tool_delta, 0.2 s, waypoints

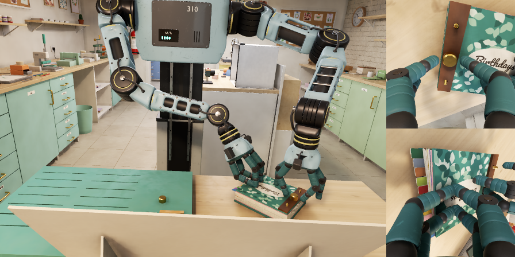R 198 394 678, 51 77 -39, 61 -64 -47, 0, tips 18 0 127, 19 7 132, -19 8 133, -19 1 128. L 294 384 616, 0 100 0, -85 -1 53, 28, tips 19 20 131, 19 -24 131, -19 -56 131, -19 56 131. Base. Camera 441, 1 33 94, 100 -4 0

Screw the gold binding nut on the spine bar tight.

R499499501500500500501t500516490i500464473m500462472r500527480 L501503501500500482499t500500500i500499500m500500500r500500500 B500501500
